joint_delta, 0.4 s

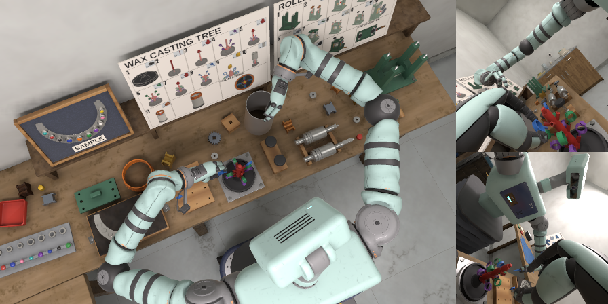R joints 96 56 -73 69 -60 118 32, 500 -123 234, -14 48 -87, -75 52 41, 18, tips 13 19 104, 13 61 106, 5 37 62. L joints 46 57 -26 123 121 -62 -7, 409 69 159, -4 -48 -88, -15 87 -47, 8, tips 13 -25 105, 13 -55 105, 5 -37 60. Torso joints 197. Base. Camera 139 158 1337, 26 -11 -96, -40 -92 0

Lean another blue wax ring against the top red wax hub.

R500500500500500500500501t500500500i500500500m500500499 L470461497502460539480492t500497499i500502500m500500500 B500500500
